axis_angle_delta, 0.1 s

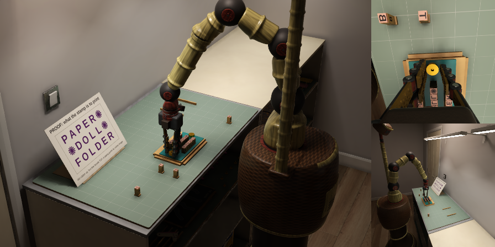R 474 131 966, -1 -1 -100, 100 -2 -1, 29. Base. Camera -504 1770 2228, 42 -75 -51, -87 -49 0

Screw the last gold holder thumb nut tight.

position: 0.0 0.0 0.0; rotation: 0.01 0.01 1.00 31.6
